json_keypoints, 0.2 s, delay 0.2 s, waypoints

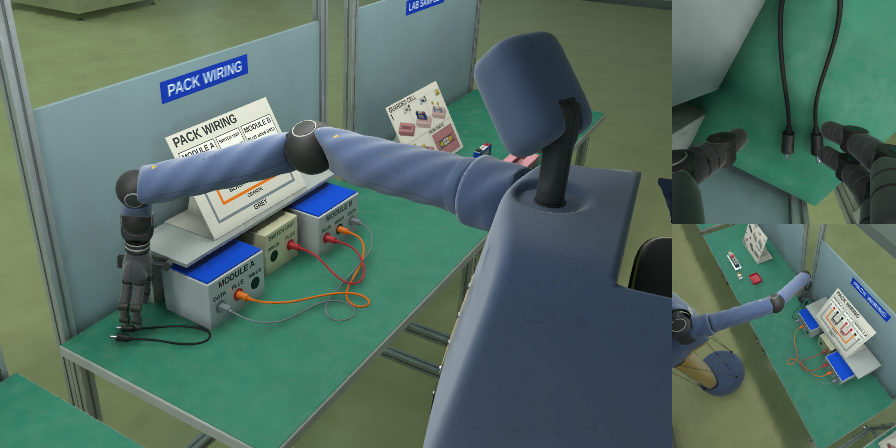R 1051 -233 68, 10 4 -99, -38 92 0, 79, tips 0 -52 176, 15 50 178, -15 51 178. Base. Camera -50 917 1124, 38 -80 -47, -90 -43 1
{"arm": {"points": [1039.3, -238.5, 186.9, 1070.5, -279.4, 67.6, 1032.5, -187.5, 67.6], "thumb": [0.0, -51.6, 176.3], "index": [15.2, 50.1, 177.8], "middle": [-15.2, 50.5, 178.2]}, "base": [0.0, 0.0, 0.000]}

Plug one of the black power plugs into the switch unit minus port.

{"arm": {"points": [1061.6, -242.9, 166.0, 1101.7, -292.1, 52.6, 1058.9, -202.6, 42.5], "thumb": [0.0, -51.7, 176.3], "index": [15.2, 50.0, 177.9], "middle": [-15.2, 50.2, 178.3]}, "base": [0.2, -0.1, 0.001]}
